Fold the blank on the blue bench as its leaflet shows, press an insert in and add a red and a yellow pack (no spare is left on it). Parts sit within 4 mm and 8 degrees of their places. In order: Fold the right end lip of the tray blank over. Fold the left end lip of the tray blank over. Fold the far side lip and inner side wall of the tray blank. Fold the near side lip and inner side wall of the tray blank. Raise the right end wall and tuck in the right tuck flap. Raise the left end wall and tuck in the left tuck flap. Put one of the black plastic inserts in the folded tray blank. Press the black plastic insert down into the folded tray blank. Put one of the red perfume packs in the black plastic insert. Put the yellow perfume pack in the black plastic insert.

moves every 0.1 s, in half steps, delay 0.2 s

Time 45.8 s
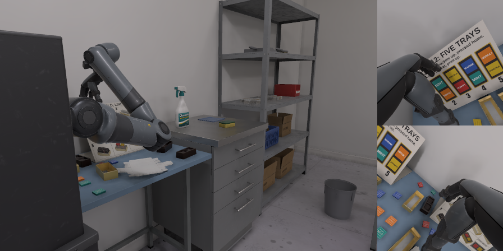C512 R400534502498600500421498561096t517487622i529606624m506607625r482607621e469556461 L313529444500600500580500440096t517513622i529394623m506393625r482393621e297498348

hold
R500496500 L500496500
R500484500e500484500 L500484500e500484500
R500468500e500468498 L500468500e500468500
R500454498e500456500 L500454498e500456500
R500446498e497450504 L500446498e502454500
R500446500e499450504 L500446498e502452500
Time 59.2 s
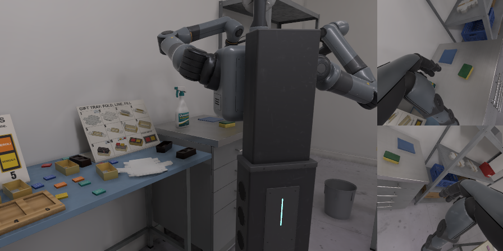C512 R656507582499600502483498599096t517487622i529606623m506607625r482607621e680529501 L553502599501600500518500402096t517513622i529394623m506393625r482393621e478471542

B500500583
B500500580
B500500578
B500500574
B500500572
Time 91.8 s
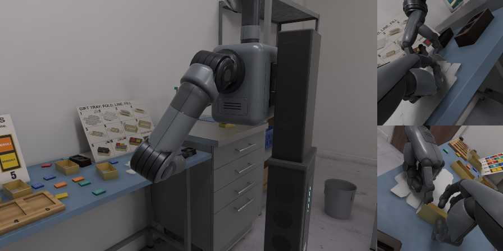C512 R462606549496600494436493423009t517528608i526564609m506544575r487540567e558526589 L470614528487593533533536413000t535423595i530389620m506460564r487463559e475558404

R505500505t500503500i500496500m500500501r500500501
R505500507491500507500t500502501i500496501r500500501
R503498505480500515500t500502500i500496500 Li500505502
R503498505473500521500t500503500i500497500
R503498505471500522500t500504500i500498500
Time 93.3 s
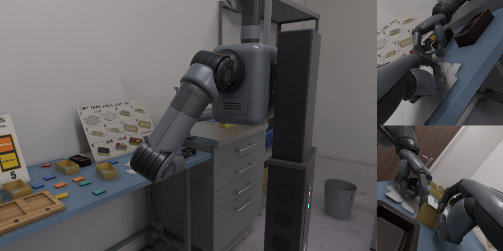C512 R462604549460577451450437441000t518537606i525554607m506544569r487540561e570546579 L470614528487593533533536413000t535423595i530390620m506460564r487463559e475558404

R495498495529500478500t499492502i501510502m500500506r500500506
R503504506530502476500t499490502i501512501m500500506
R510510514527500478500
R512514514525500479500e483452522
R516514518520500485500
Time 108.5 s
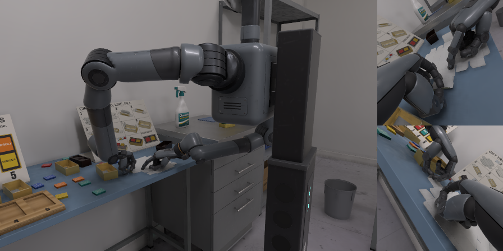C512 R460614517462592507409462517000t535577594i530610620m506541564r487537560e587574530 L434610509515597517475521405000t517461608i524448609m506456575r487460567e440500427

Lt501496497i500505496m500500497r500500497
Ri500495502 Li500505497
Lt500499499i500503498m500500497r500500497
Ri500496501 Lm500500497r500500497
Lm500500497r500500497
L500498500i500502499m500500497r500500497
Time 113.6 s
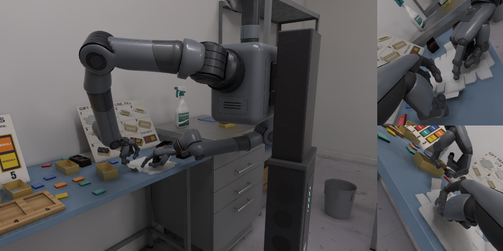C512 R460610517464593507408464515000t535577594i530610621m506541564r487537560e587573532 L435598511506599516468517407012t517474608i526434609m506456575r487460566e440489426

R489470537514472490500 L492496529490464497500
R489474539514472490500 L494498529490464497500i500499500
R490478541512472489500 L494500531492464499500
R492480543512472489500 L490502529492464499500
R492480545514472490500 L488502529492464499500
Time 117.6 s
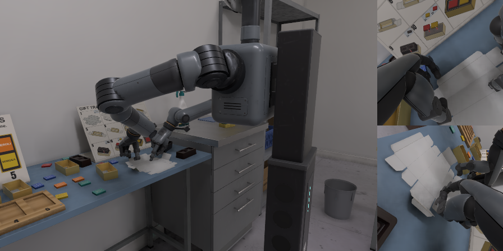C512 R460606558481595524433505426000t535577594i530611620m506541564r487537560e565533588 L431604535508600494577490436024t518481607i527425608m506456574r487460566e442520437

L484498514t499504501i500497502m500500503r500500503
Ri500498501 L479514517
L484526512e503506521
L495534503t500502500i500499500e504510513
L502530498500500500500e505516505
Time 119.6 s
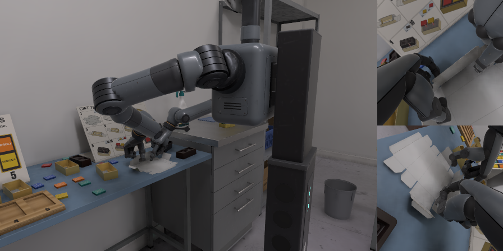C512 R460606558481595524433506426000t535577594i529609621m506541564r487537560e565533588 L439604529508600494577490436022t517480607i526427609m506456575r487460567e442520432

R516494488488500484500i500502499 L495500503502500502500i499505500
R518500486484500482500 L500500500t500499500
R516502486485498480500i500502499 Lt500498500
R512504487483498477500 Lt500498500
R509508491481500477500 Li500502499m500500499r500500499
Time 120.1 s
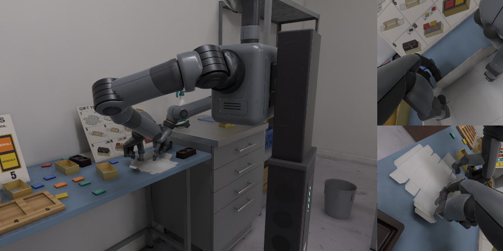C512 R464604555491598517434507426000t535577594i529609621m506541564r487537560e564530589 L437604531504600496577494436014t517476607i526435609m506456575r487460567e442520432

R507514495486500484500 Lt500499500i500499500m500500499r500501500
R502518498 Lt500499500i500499500m500499500r500500501
Lt500499500m500500501r500500501
R502510500
hold
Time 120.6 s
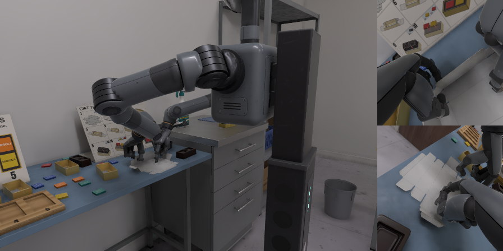C512 R466606553505600505436507424000t535577594i530610620m506541564r487537560e559530588 L437604530504600496577494436012t517473608i526435609m506456575r487460567e442520432

hold
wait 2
L498502502
Ri500499501 L496502501
hold
hold
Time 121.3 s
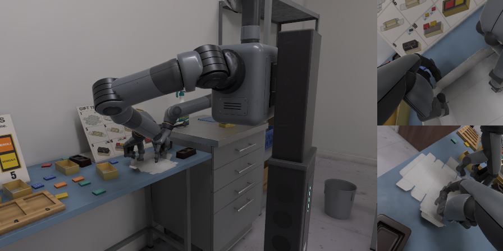C512 R466607553505600504435506424000t535577594i530610620m506541564r487537560e559530588 L437604531504600496577494436011t517473608i526435609m506456575r487460567e442520432

hold
L503498508503498505500t500495500i500505500
L508496517507496507500
L508498515505496507500i500505500
L503500505i500505500
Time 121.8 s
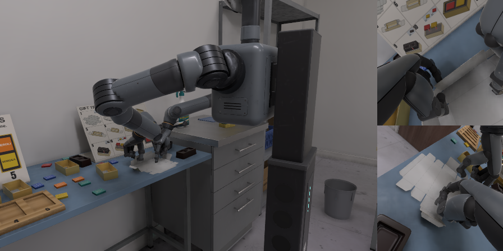C512 R466607553505600504435506424000t535577594i530610621m506541564r487537560e559530588 L437604532502600498578497437008t517471608i525437609m506456575r487460567e442521432

Ri500500499 L505504497
L509506491t500499500
Ri500499500 L512508489t500497500
L512510489t500499500
Ri500498501 L509514491t500499499i500503499m500500499r500500499
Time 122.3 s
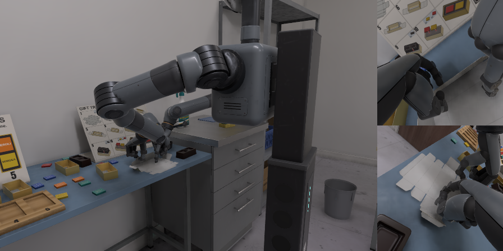C512 R466607553505600504435506424000t535577594i530610620m506541564r487537560e559530588 L439605532500600499578500438001t518467608i525443609m506456575r487460567e443523433

L509514493t500497498i499505498m500500497r500500497
L507516495t501495497i500506497
L505516497t501497499i500503499m500500497r500500497
L503516496t500498500i500502500m500500497r500500497
Ri500498501 L502514498i500502500m500500497r500500497e502502502
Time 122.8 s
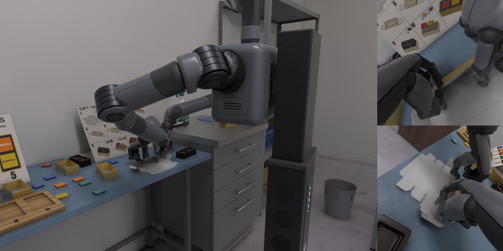C512 R466607553505600504435506424000t535577594i530610620m506541564r487537560e559530588 L442608530500600499579500438000t518463606i524447607m506456573r487460565e444525431

L498510502m500500497r500500497e500498502
L494508503500500498500i500501500e499500504
L490504497497500495500t500500499m500500501r500500501e498494500
Ri500498501 L487502488493500491500t500500499i500499501e494484497
L489500490491500489500t500501500i500498500e494484501
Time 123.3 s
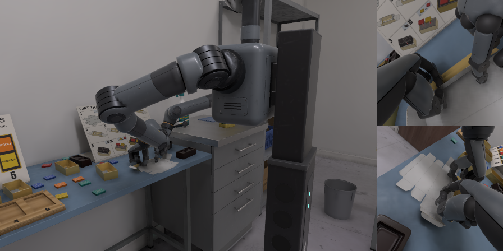C512 R466607553505600504435506424000t535577594i530610620m506541564r487537560e559530588 L442611530501600499578499438000t518463607i524449607m506456569r487460560e444526432

L494498497493500491500t500499500i500499500
L494494503498500498500t500501500i500498500
R502508500i500498501 L493492507505500505500t500504500i500496500
L491500507509500509500t500511501i501488501m500500502r500500502
L489510507509500511500t500519500i501483501m500500503r500500503
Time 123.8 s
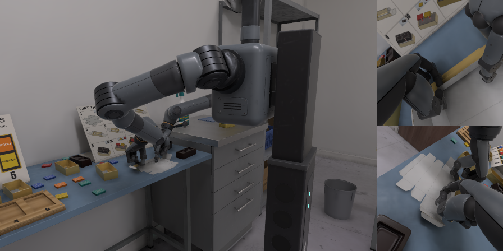C512 R466607553505600504435506424000t535577594i530610621m506541564r487537560e560530588 L440610529507600495578491438000t518464606i524447607m506456570r487460562e443523432

L491510505t500522502i502481501m500500503r500500503
L498506502t500513502i501486501m500500503r500500503
L502502498t500504500i501489501
L507504493i501496501
L509504493i500499500
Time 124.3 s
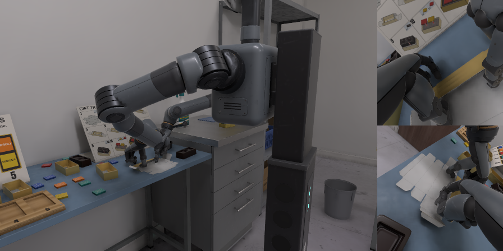C512 R466607553505600504435506424000t535577594i530610621m506541564r487537560e560530588 L438610530500600500578500438030t517486608i527424609m506456574r487460566e444525432

L509504493
L507504495
L503502496
Lt499501500
L500500498
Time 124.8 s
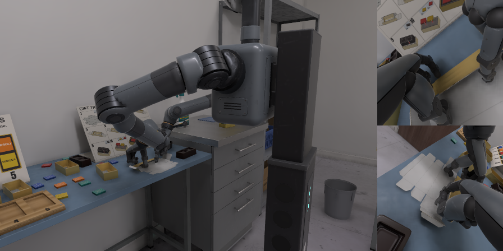C512 R466607553505600504435506424000t535577594i530610621m506541564r487537560e560530588 L440611529500600500578500438030t518485608i527422609m506456575r487460567e444526430

L500496500
L500492500i500501500
L502488500
L505484497
L507484495
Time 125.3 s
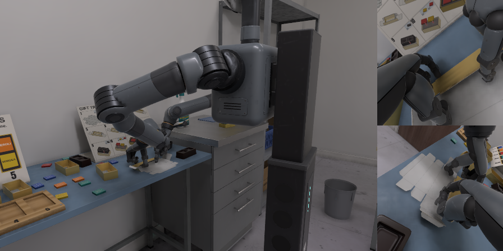C512 R466607553505600504435506424000t535577594i530610621m506541564r487537560e560530588 L440610528500600500578499438030t517486608i527422609m506456575r487460567e444525430

L507484493
L511486491e497488494
L514488490e497488494
L516492488e499494492
L518494486e499496490
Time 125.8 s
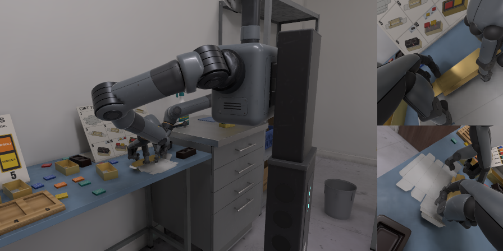C512 R466607553505600504435506424000t535577594i530610621m506541564r487537560e559530588 L443605527500600500578500438031t517486608i527421609m506456575r487460567e443523428

Ri500498500 L518498486
L518500488
L502494498i500504499
L488484511
Ri500497501 L486474512i500504499
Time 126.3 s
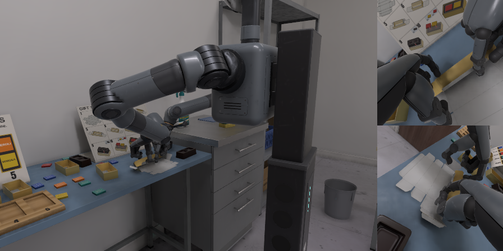C512 R466607552505600504436506424000t535577594i530610620m506541564r487537560e559530588 L446603524500600500579500438031t517486608i527420609m506456575r487460567e443521425

R502506502503500496500 L500472500t501497500i500503500
R506496499497500490500i500496502 L529480478501500504500t501498500i500501500
R511484495491498481500 L558488462505500507500t501495500i500503500m500500498r500500498e504502472
R516480490485496478500 L573502452505500507500t500499500i500500501m500500501r500499500
R520482487485496478500i500502500 L575518452505500507500t500498499i500502500m500500499r500500499
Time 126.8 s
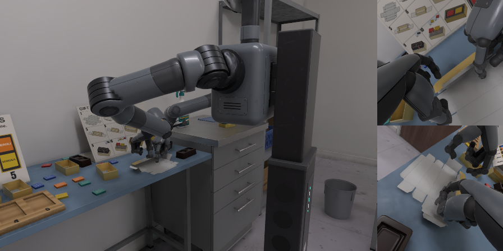C512 R467606552508600502436507424000t535577594i529609620m506541564r487537560e559530588 L447597523499600500578501438027t517484608i527425608m506456575r487460567e442519424

R524492485483498477500i500503499 L567538457505500507500i500500501m500500501r500500501
R522498485483498477500 L555550465505500507500e518542488
R514500490490498486500 L533536480503500505500e510526497
R505500497 L511514493t500500501
Li500500499
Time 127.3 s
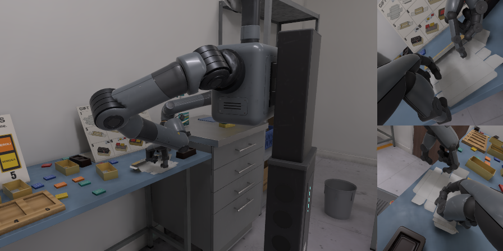C512 R474603548529595487440508420000t535577594i529610621m506541564r487537560e555530587 L465605511492600506578510438024t518481607i526426610m506456575r487460566e446527417

hold
hold
hold
R491500507507500509500 L478470513497498495500t499503500i500497500
R484498512514498518500 L454446528493498491500
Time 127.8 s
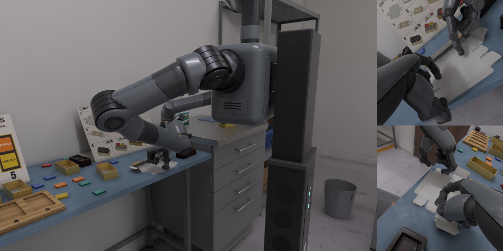C512 R474603548530595487440508420000t535577594i529610621m506541564r487537560e555530587 L466605511492599506578510438024t518481608i526426609m506456575r487460567e446528417

R482500516517498523500 L437452544491498489500t500503500e479450521
R482504516517498523500 L424474550491498489500e481458532
R480510515517498523500 L420496556491498489500
R482514514515498522500 L420518554491498489500
R491520507510500514500e506500501 L435542546493498489500
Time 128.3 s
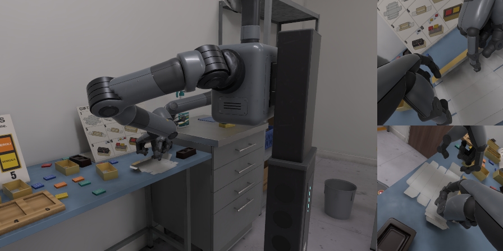C512 R469603552514599500440508421000t535577594i529610621m506541564r487537560e557529588 L451597521500600500580500439028t517484608i527423609m506456575r487460567e443519422

R498522500 L451558532493498489500
L476554515
R502512498 L496540501
L511522493501492504500e504514503
L521510491503484506500
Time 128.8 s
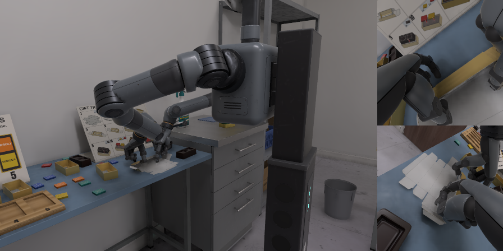C512 R467607553505600505439507421000t535577594i530611620m506541564r487537560e559529588 L439608530509599494580489441028t517485608i527423609m506456575r487460567e443522433

L525504491503480506500
L523502493501480504500
L517496494501488504500
L511494493
L509494491i500501500
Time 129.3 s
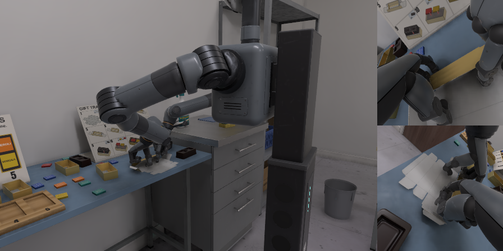C512 R467607553504600504439506421000t535577594i530610620m506541564r487537560e559529588 L444609528505600497588494453029t517485608i527422609m506456575r487460567e444526433

Ri500499501 L511494491498500498500i500502500
L511494491497500495500
L509494493495500493500t500497500i500502500
Ri500499500 L502498500497498495500t500495500i500502500
Ri500498500 L493502505498496498500t500492500i500502500
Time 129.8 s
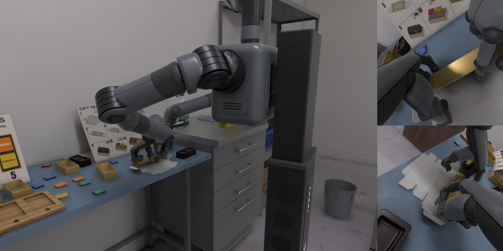C512 R467607553505600504439506421000t535577594i530611621m506541564r487537560e559529588 L447607525506600496588493454030t517485608i527420610m506456575r487460567e444526432

L489504509502492502500t500489500
L488504511503488505500t500501499i500503499
L488502511505482507500t500501499i499506498m500500498r500500498
L489500509507478511500t500501499i499507498m500500497r500500497e505510519
L491502507508472513500t500493498i499509497m500500497r500500497
